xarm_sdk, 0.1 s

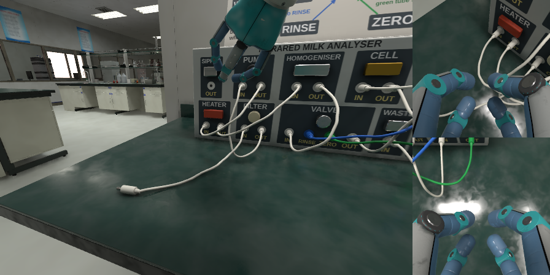R 449 -368 224, 57 0 -82, -57 -71 -40, 22, tips 0 -18 123, 18 0 123, 0 18 123, -18 0 123. L 504 103 210, 53 52 -67, 83 -17 53, 22, tips 0 18 123, 17 0 123, 0 -17 123, -18 0 123. Base. Head 19 19. Camera 166 30 195, 89 31 -33, 33 -95 0
right.set_servo_cartesian([448.9, -368.2, 224.2, -153.8, -24.0, -50.2])
right.set_gripper_position(149)
right.move_thumb(0.0, -17.8, 123.1)
right.move_index(18.0, 0.0, 122.8)
right.move_middle(0.0, 17.8, 123.0)
right.move_ring(-17.9, 0.0, 123.1)
left.set_servo_cartesian([503.5, 103.0, 209.7, 141.7, -31.8, 100.8])
left.set_gripper_position(147)
left.move_thumb(0.0, 17.8, 123.0)
left.move_index(17.4, 0.0, 122.9)
left.move_middle(0.0, -17.3, 123.3)
left.move_ring(-18.1, 0.0, 123.4)
base.move(0.0, 0.0, 0.0)
head.move(19.0, 18.9)

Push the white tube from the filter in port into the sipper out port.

right.set_servo_cartesian([448.9, -368.5, 224.9, -153.8, -24.1, -50.2])
right.set_gripper_position(152)
right.move_index(18.1, 0.0, 122.8)
right.move_middle(0.0, 17.7, 123.0)
right.move_ring(-17.6, 0.0, 123.0)
left.set_servo_cartesian([488.1, 115.7, 202.2, 142.3, -31.4, 108.0])
left.move_thumb(0.0, 17.6, 122.8)
left.move_index(17.5, 0.0, 122.9)
left.move_ring(-18.1, 0.0, 123.5)
